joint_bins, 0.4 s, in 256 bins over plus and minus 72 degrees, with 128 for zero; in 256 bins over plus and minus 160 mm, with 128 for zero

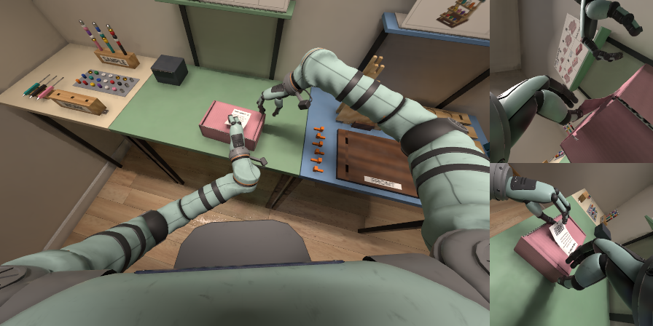R joints 62 48 -48 92 103 -73 0, 539 -108 117, 1 -1 -100, 38 92 0, 26, tips 12 20 105, 18 59 105, 3 59 105. L joints 28 7 -56 95 -49 -93 108, 505 17 101, 86 22 -46, -45 -8 -89, 13, tips 13 -27 104, 17 -52 105, 4 -52 105. Torso joints 241. Base. Camera 128 -4 546, 45 -2 -89, -4 -100 0

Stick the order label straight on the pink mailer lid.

128 128 128 128 128 128 128 83 128 128 128 128 128 128 128 128 128 128 128 128 127 127 128 129 44 128 129 129 128 128 128 128 128 128 128 128 128 128
